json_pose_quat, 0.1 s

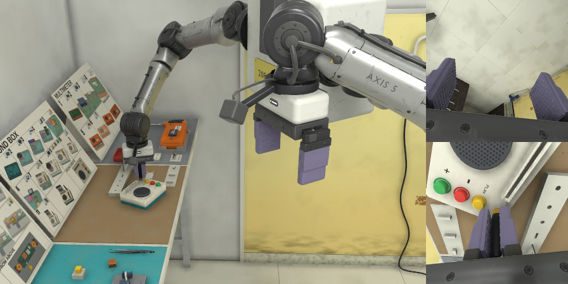R 309 -455 65, -1 0 -100, 96 -28 -1, 11. L 367 441 531, 0 0 -100, 0 -100 0, 94. Base. Camera 737 947 847, -40 -81 -42, -89 46 -2
{"right": {"position": [0.309, -0.455, 0.065], "rotation": [0.001, -0.799, -0.602, 0.003], "gripper": 0.011}, "left": {"position": [0.367, 0.441, 0.531], "rotation": [0.000, 1.000, 0.000, 0.000], "gripper": 0.094}, "base": [0.000, 0.000, 0.000]}

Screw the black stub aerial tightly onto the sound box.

{"right": {"position": [0.309, -0.455, 0.063], "rotation": [0.002, -0.906, -0.422, 0.002], "gripper": 0.000}}
